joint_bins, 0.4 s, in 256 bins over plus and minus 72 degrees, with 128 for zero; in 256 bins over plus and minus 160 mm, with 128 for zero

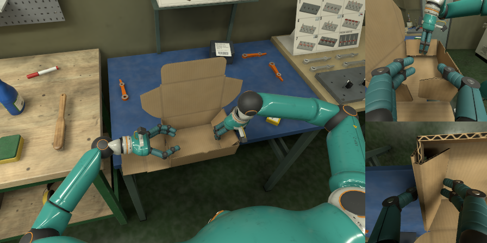R joints 92 59 -55 119 74 -97 -14, 487 -130 891, 25 1 -97, -2 100 1, 36, tips 0 -14 144, 12 41 146, -12 37 146. L joints 48 62 -23 107 135 -52 16, 467 90 939, 2 -99 -17, -100 -1 -6, 46, tips 0 32 145, 12 -33 146, -12 -30 146. Torso joints 399. Base. Camera 23 182 1608, 60 -16 -78, -23 -97 3

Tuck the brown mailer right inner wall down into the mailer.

128 128 128 128 128 128 128 41 128 131 127 128 126 128 128 125 128 128 128 128 128 128 128 128 99 128 128 128 128 128 128 128 128 128 128 128 128 128
